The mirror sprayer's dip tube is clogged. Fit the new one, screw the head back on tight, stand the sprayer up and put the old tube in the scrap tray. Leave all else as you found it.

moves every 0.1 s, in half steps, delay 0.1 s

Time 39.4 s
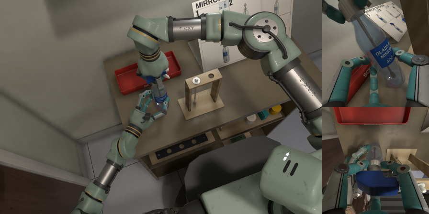C565 R481669355501600499598499482027t500475645i516512646m484511646e550610345 L476697356548500588588500452042t500551646i510486643m486486643e420691239

R502494499502500504500
hold
hold
R499494498502482504500
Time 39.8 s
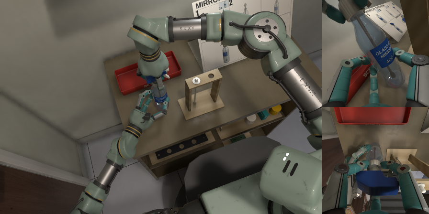C565 R481669355501600499598499482027t500475645i516512646m484511646e551610345 L476697356548500588588500452042t500551646i510486643m486486643e420691240

R499494498502460504500
R501494497501430502500
R501494497501408502500t500522489i465481472m536481470
R500494496502394504500
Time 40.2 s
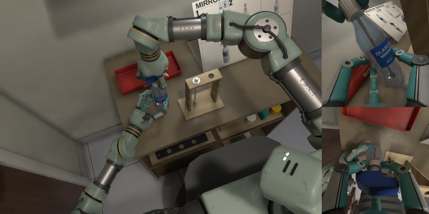C565 R481669355501600499600499508027t500475645i516512646m484511646e550610345 L476697356548500588588500452042t500551646i510486643m486486643e420691239

R500494496500388504500
R501494497499388503500
R499494498499388503500
R498494496499388503500
